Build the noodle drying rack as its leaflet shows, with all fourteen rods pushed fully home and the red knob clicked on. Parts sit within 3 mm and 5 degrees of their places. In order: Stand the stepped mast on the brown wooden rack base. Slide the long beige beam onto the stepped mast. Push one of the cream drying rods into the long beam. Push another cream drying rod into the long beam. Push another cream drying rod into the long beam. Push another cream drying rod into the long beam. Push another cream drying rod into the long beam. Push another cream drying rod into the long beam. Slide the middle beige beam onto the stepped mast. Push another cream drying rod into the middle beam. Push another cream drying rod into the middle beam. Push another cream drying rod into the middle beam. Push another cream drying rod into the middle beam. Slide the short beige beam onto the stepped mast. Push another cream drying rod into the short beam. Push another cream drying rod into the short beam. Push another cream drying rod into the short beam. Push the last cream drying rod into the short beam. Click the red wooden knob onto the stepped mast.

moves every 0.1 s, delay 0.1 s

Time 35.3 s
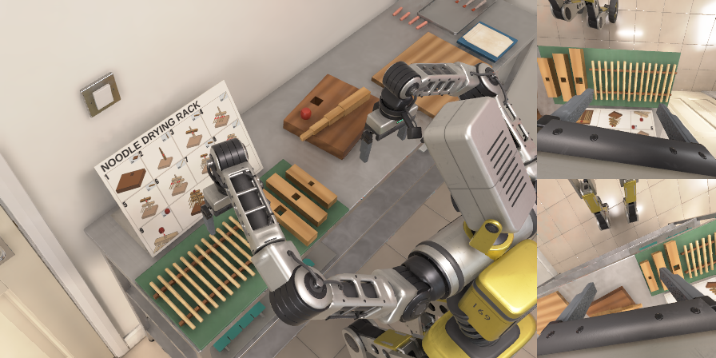C555 R567743440500600500418500443110e623721471 L480750396500600500418500443110e512712333

hold
R500498500 L500498500
R500493500e500493500 L500493500e500493500
R500487500e500486500 L500486500e500486500
R500481500e500481500 L500480500e500481500
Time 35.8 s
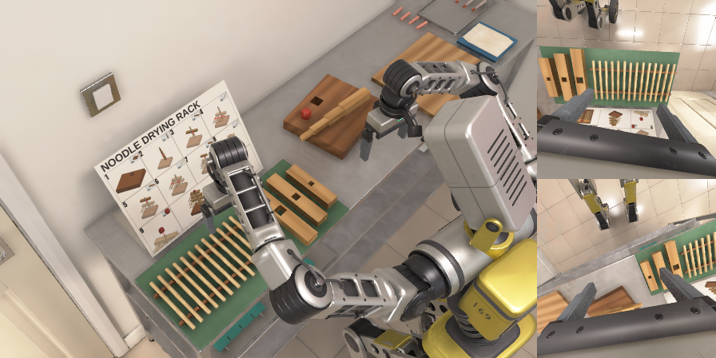C555 R567741440500600500418500443110e623720471 L480748396500600500418500443110e512711333

R500476500e500478499 L500476500e501478501
R500474500e500476498 L500474500e501477501
R500476500e500478499 L500477500e500478500
R500479500e500479500 L500480500e500479500
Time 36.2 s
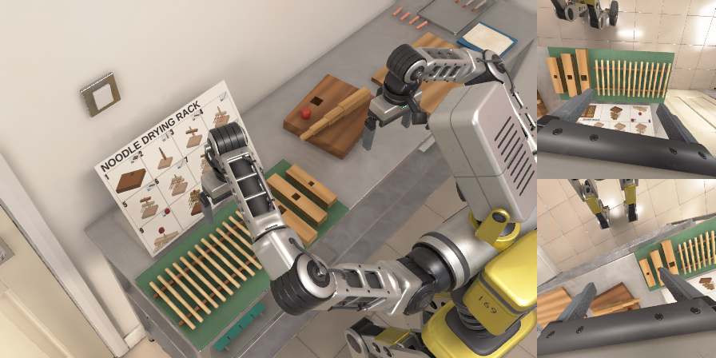C555 R567730440500600500418500443110e623708471 L480736396500600500418500443110e512700334

R500480500e500480500 L500480500e500479500
R500480500e500480500 L500479500e500480500
R500479500e500480500 L500479500e500480500
R500480500e500480500 L500480500e500480500
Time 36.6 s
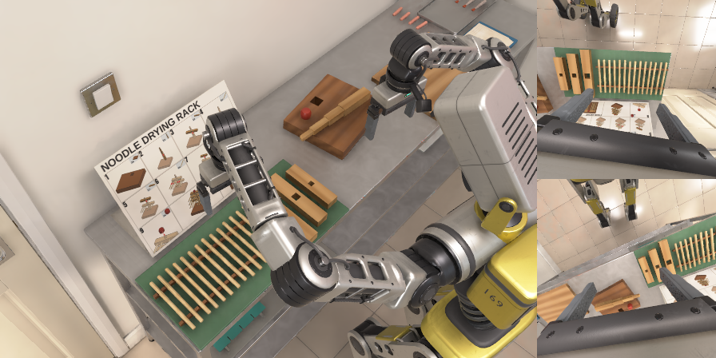C555 R567721440500600500418500443110e623699471 L480728395500600500418500443110e512691334

R500481500e500480500 L500481500e500480500
R500482500e500481501 L500482500e500480499
R500480500e500480501 L500481500e500480499
R500479500e500479500 L500479500e500479500
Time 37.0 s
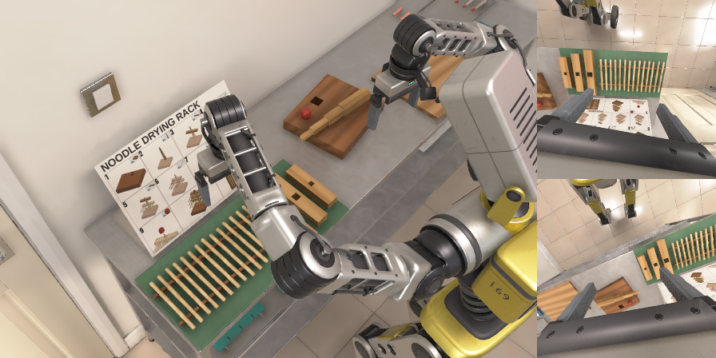C555 R567713440500600500418500443110e623691471 L480719396500600500418500443110e512683334

R500481500e500480501 L500481500e499480500
R500486500e501483503 L500486500e498482498
R500493500 L500493500
hold
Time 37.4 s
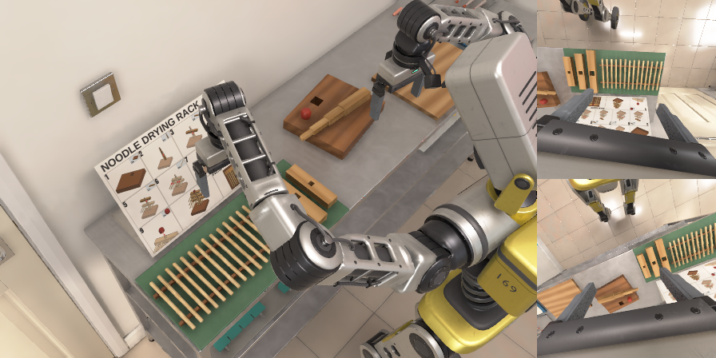C555 R567706440500600500418500443110e623684471 L480713396500600500418500443110e512675333

hold
hold
hold
L500500500
B498500494
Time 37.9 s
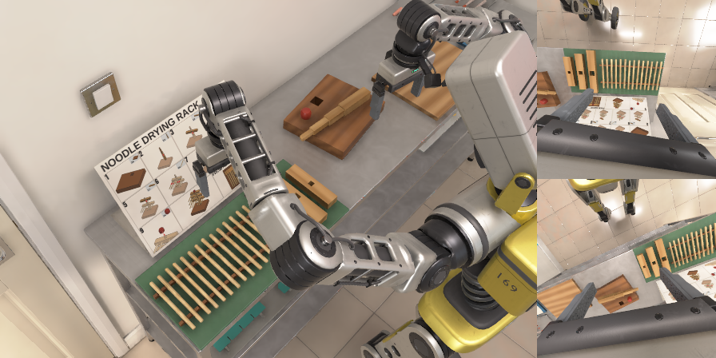C555 R567706440500600500418500443110e623684471 L480713395500600500418500443110e512676333

B493500479
B488500461
L502499501 B483501446
R502500501 B481501439
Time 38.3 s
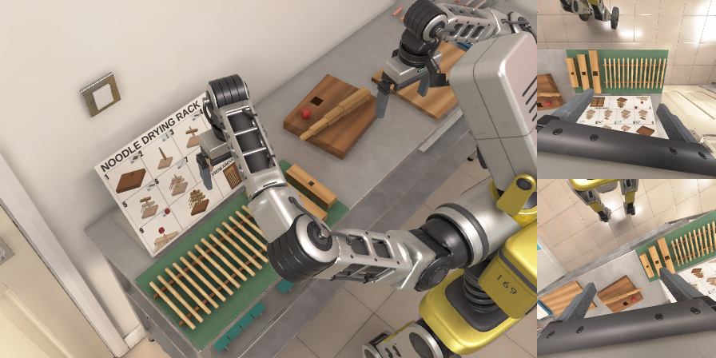C555 R572707441500600500415500448110e630684469 L482714402500600500415500448110e511676338

B480501438
B483501445
B487501457
L499500500 B492500475
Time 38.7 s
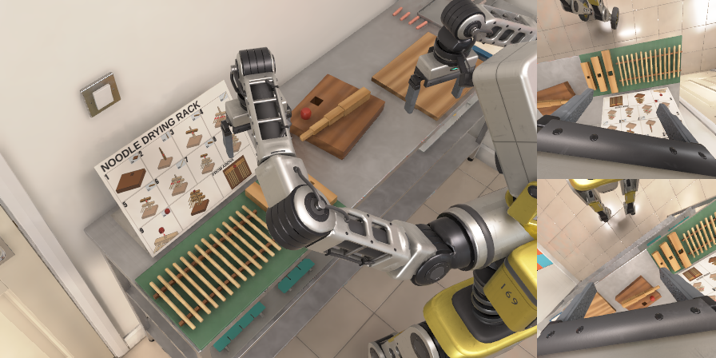C555 R589707442500600500407500464110e651684459 L494713419500600500407500463110e510676351

R498500500 B497500489
L499500499 B500500488
B501500475
L500500501 B501500458
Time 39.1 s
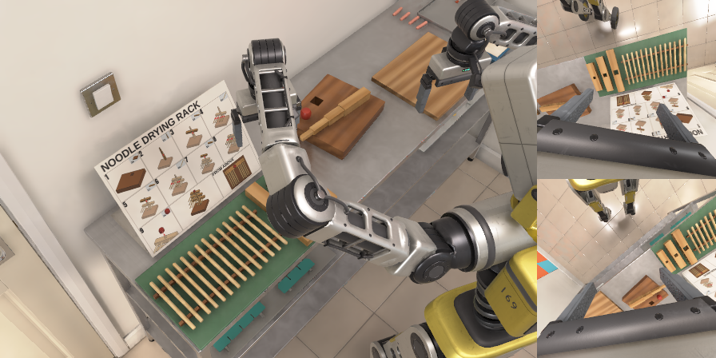C555 R594707442500600500405500469110e657684455 L497713424500600500405500469110e510676356

B500500445
R501500501 B500500435
L501500501 B500500430
R501500500 B500500427
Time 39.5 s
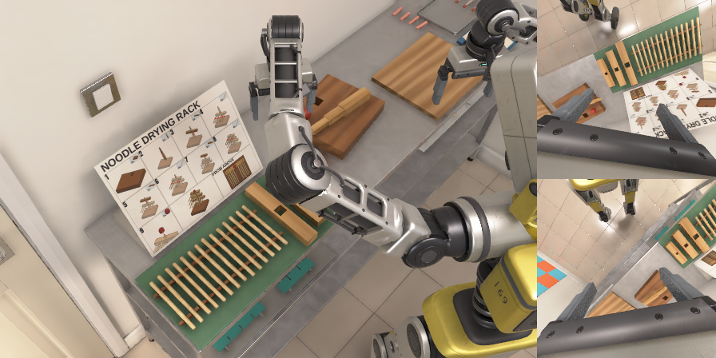C555 R609707447500600500401500486110e675684448 L510713447500600500401500486110e511676380

B500500427
B500500431
B500500439
B500500450
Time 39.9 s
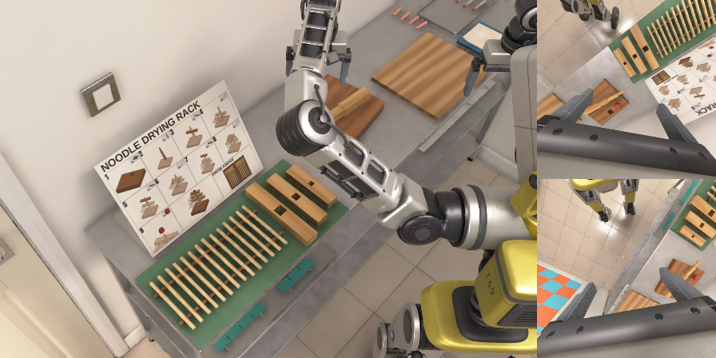C555 R625707449500600500400500505110e688684439 L528713468500600500400500505110e515675399

L499500499 B500500463
R499500500 B500500478
L498500499
R498500500 L498500499
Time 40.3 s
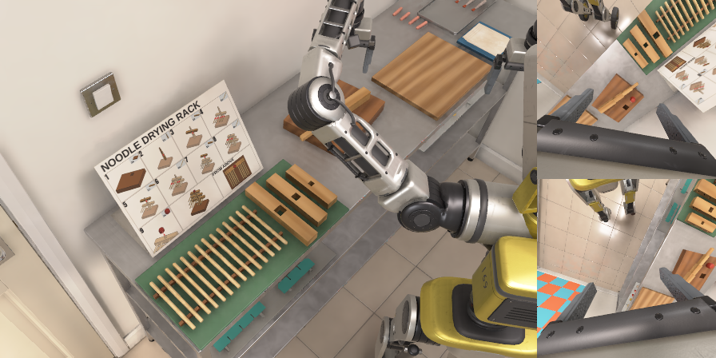C555 R635707449500600500401500517110e697684431 L541713478500600500401500517110e520675411

hold
hold
hold
L500500500
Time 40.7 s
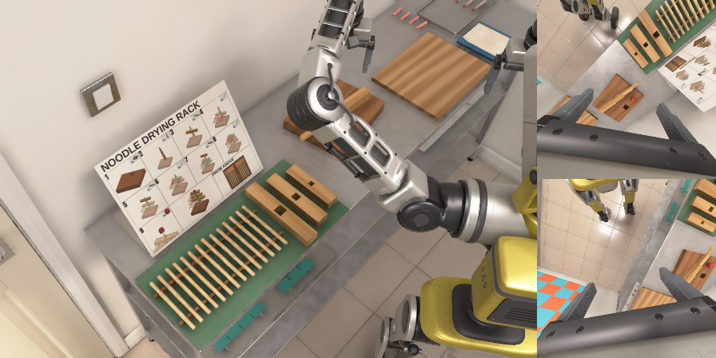C555 R634707449500600500401500517110e696684431 L541713478500600500401500517110e520676411

L498500500501499500500
L495500501502497499500
L491500501503494498500
L486500502504491498500e490510495
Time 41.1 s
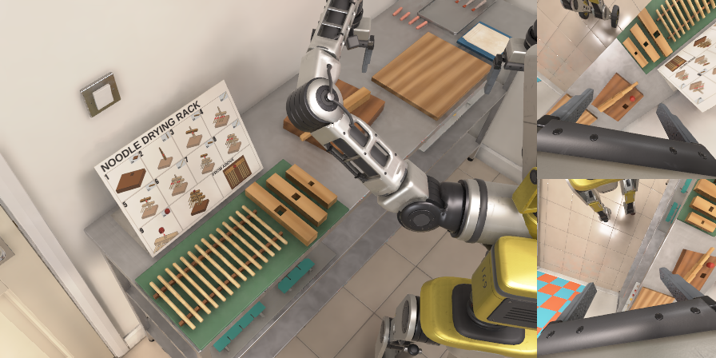C555 R634707449500600500401500517110e696684431 L539713478501600502401501514110e518677410

L481500503505489497500e487514494
L477501503506486496500e485518491
L474502503507483494500e484521491
L471504504508481493500e483525490
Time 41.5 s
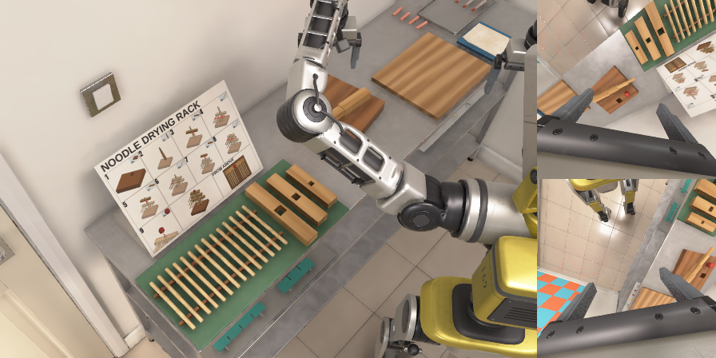C555 R634707449500600500401500517110e696684431 L532713479504599509400504499110e514682408

L469507505508479492500e483529490
L468510505508477491500e483534491
L467514505508475489500e484538492
L468518506507474487500e486542494
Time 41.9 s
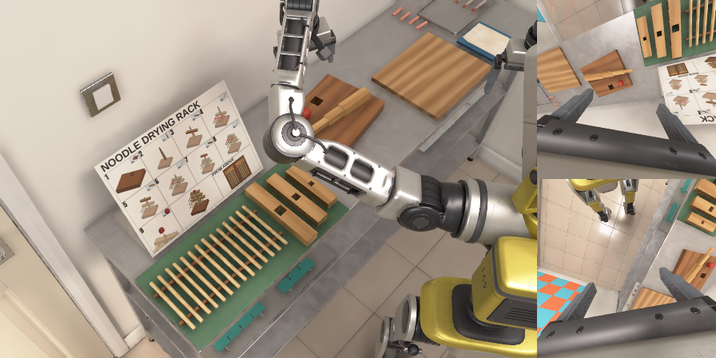C555 R634707449500600500401500517110e696684431 L517717482512596525408521466110e505698403

L469522507506473486500
L472526509506472485500
L477530512505472483500
L482533515504473481500
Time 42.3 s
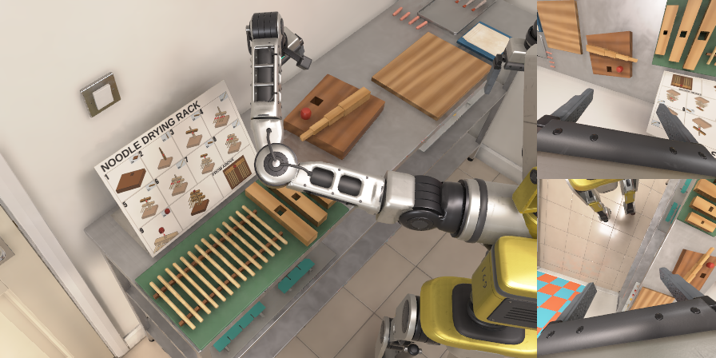C555 R634707449500600500401500517110e696684431 L506725484519590539431540439110e502714402

L487536517502473480500e507551512
L494539520500473479500e512551517
L502541523498475479500e517548520
L508544525496476479500e522545522
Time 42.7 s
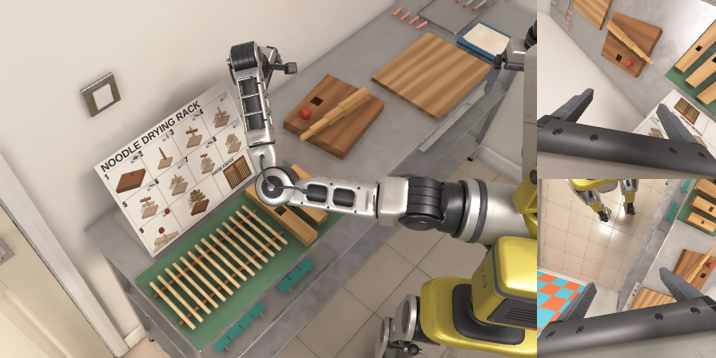C555 R634707449500600500401500517110e696684431 L500743493528581552481557420110e506740409

L516545528494477479500e527542525
L525545530491478480500e530536528
L533543531489480481500e533530529
L540540531488482483500e536524530
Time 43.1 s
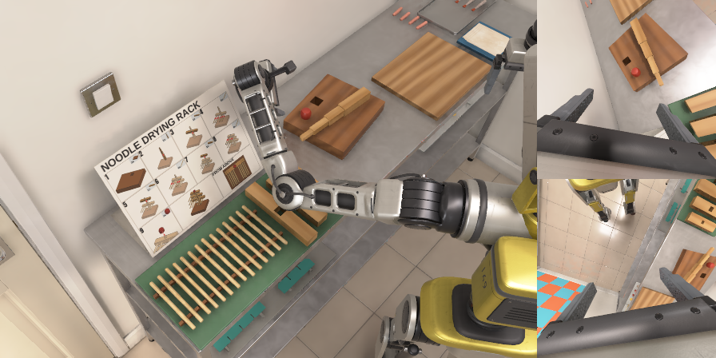C555 R634707449500600500401500517110e696684431 L509762505534577553526547415110e519756420

L545535530487484486500e538519530
L549530529487486488500e538514529
L551523527488489490500e537509527
L551517524489490492500e535505525
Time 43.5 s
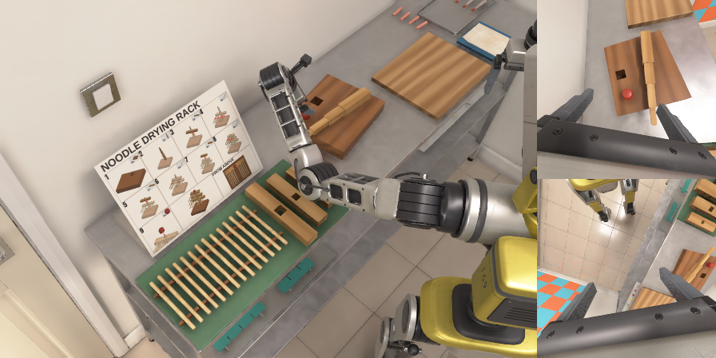C555 R634707449500600500401500517110e696684431 L526775516539579547550525417110e531761430

L549511521490492495500e533502522
L546507518492493496500e530500519
L541503515493494497500e527498516
L534501512494495498500e523497513
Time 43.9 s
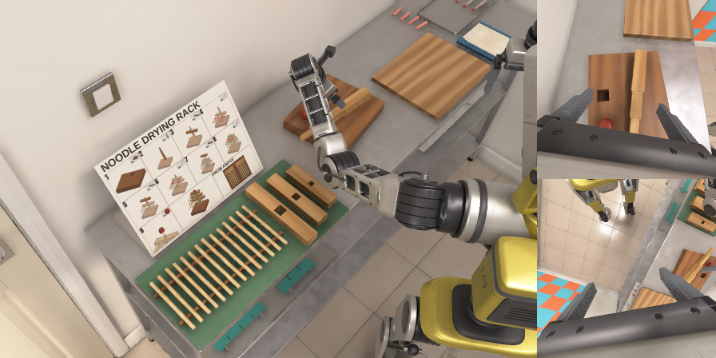C555 R634707449500600500401500517110e696684431 L547781525541582540562508422110e546762440

L528500509496497499500e518497510
L521500506497498499500e513497506
L513499504e509498504
L506499502499499500500
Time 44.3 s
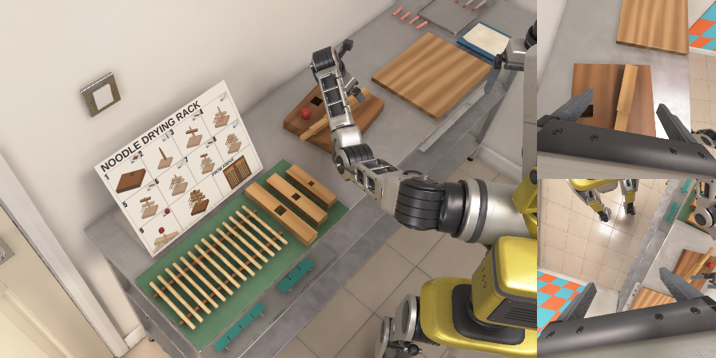C555 R634707449500600500401500517110e696684431 L560781530541584536566500425110e555761445

hold
hold
hold
hold
L500509500500500500460
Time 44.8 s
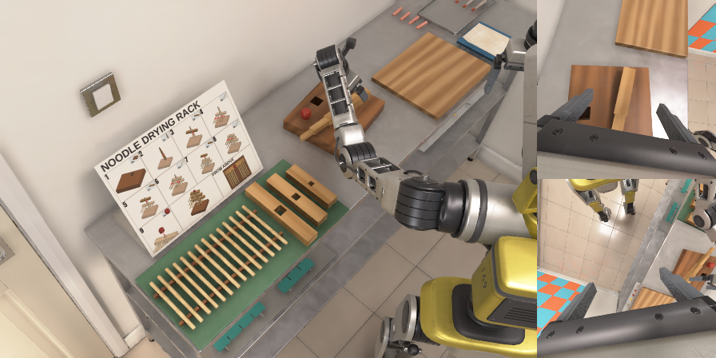C555 R634707449500600500401500517110e696684431 L561781530540584536567500426110e555761445

L499519500500500499460
L500528501500500499460
L500530501501500500484
L500530501
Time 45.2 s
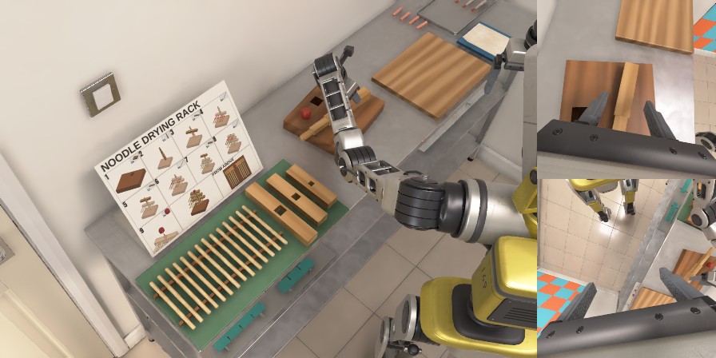C555 R634707449500600500401500517110e696684431 L561791530541584536567500425056e556764443

L500527500
L500522500
L500517500
L500509500
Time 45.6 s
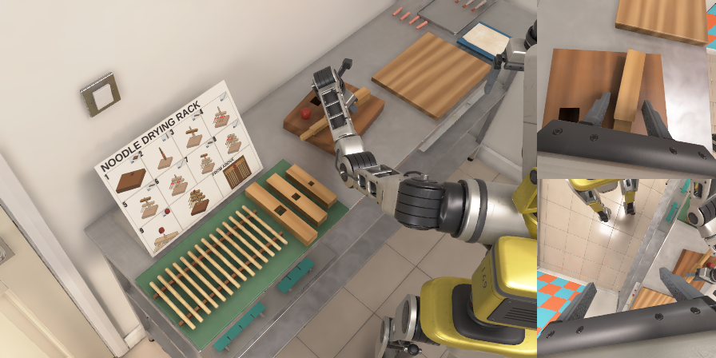C555 R634707449500600500401500517110e696684431 L561800530541584537567500425056e556766441

hold
hold
L500499500500500500460
L500500500500500500460
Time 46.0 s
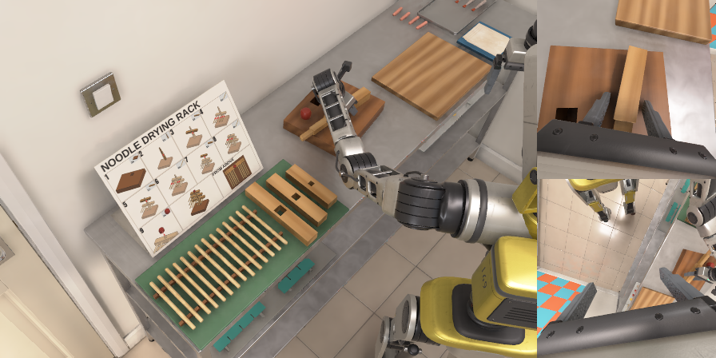C555 R634707449500600500401500517110e696684431 L561801530541584537567500426056e556766441

L500500500500500500460
L500500500500500500490
L500498500500500500490
L499489500500501500490
L498479501502503502500
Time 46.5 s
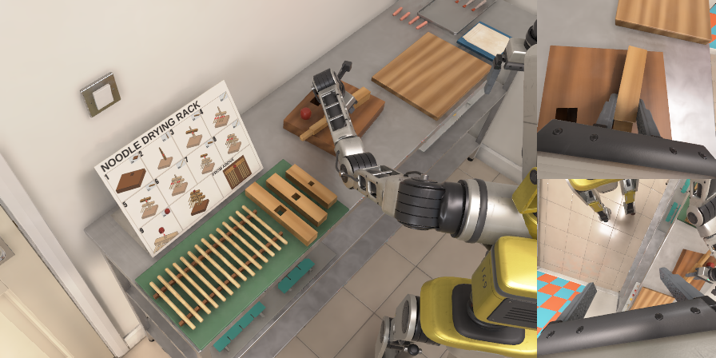C555 R634707449500600500401500517110e696684431 L561801530541584537567500425032e556766441

L497479502505507505500
L496485502508511509500
L494490502509514510500
L494492502509514510500
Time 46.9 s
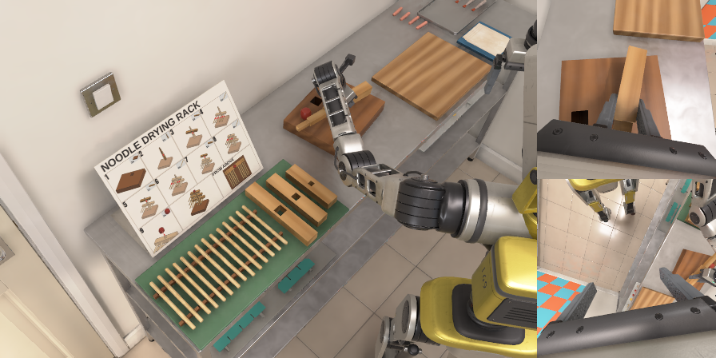C555 R634707449500600500401500517110e696684431 L560794531538584538559510420032e555765442

L494492503509514510500
L493493503510514511500
L493493503510514510500
L494493502509513510500
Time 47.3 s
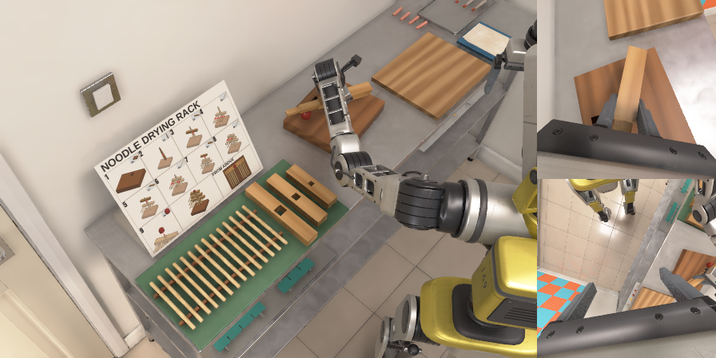C555 R634707449500600500401500517110e696684431 L557791532534584542538529412032e552765441

L494492503509513511500
L494492503510514511500
L494492502510514510500
L494493502509514510500
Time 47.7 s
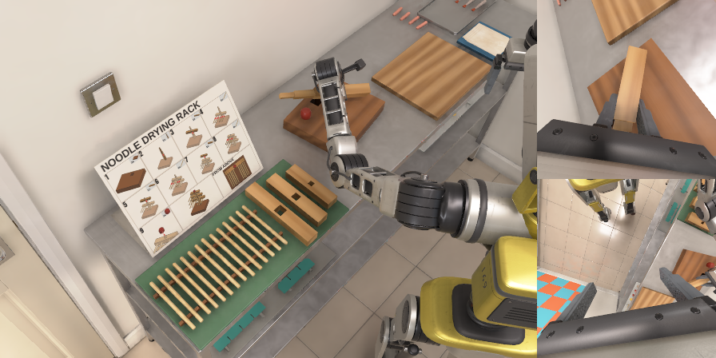C555 R634707449500600500401500517110e696684431 L554787533529582549510548413032e548765439

L494493502509514510500
L494492502509514510500
L495492503510514510500
L496492503510514511500
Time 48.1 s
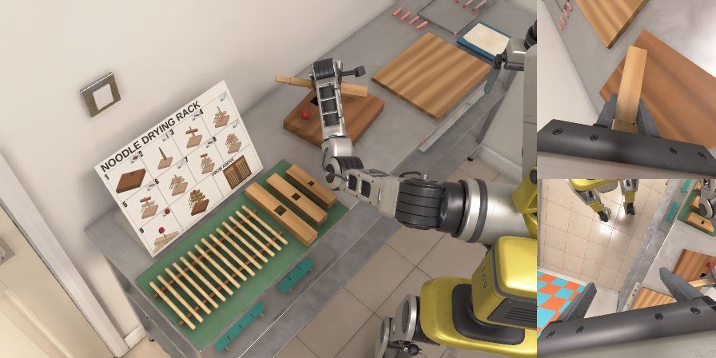C555 R634707449500600500401500517110e696684431 L552784534528580553488558419032e546765438

L495493503510513511500
L495493503509513510500
L495494503509514510500
L494495503509514510500
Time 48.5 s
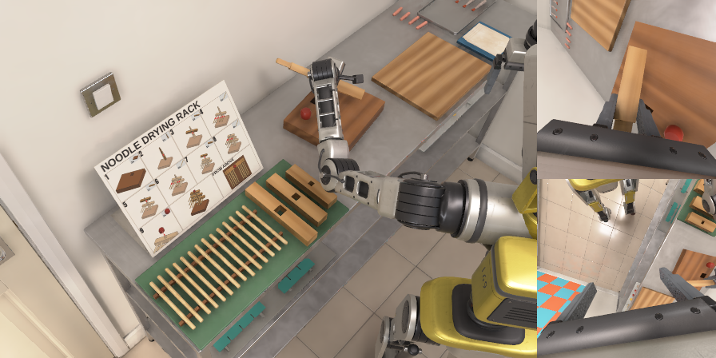C555 R634707449500600500401500517110e696684431 L550781536527576559463565433032e543765436

L495496502510514510500
L495497502510514511500
L495497502510514511500
L495496502509513510500
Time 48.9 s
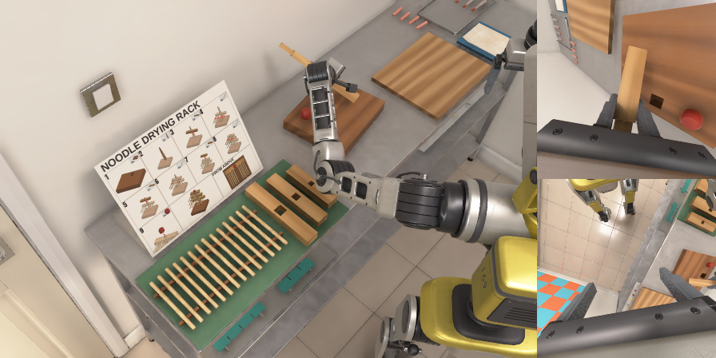C555 R634707449500600500401500517110e696684431 L548780537528572563440565453032e540764434

L495497502509513510500
L495497503510514510500
L495497502510514511500
L495496502509514511500
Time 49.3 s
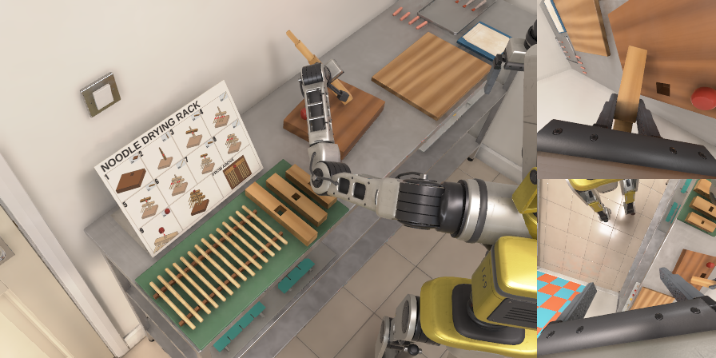C555 R634707449500600500401500517110e696684431 L546779538531567567424560476032e537764433

L495496503509514510500
L495496503510514510500
L495496502510513511500
L495495501509513511500
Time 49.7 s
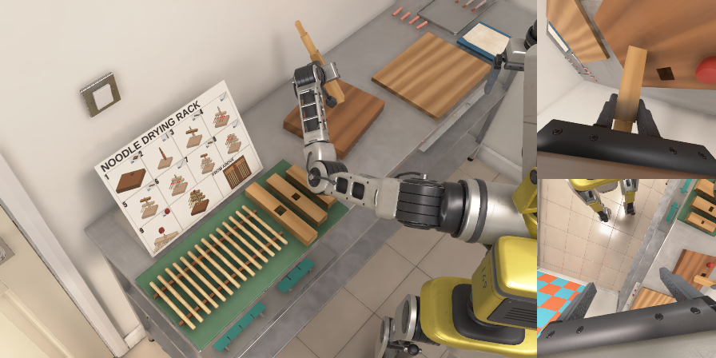C555 R634707449500600500401500517110e696684431 L544777539536563569413549501032e535763432

L496496501509514510500
L496497502510514510500
L496497502510514510500
L496496501509514511500
